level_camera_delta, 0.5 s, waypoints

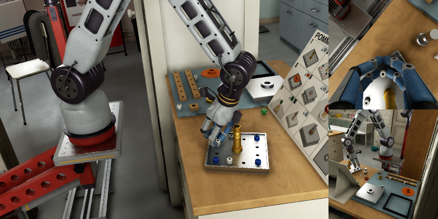R 89 562 816, -25 94 24, 71 1 70, 0, tips 18 -8 146, 18 5 146, -18 13 146, -18 -15 146. Base. Camera 600, -5 48 87, 99 11 0

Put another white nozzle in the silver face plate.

R500499500500500500521t500489501i500513501m500505501r500497501 B500500500
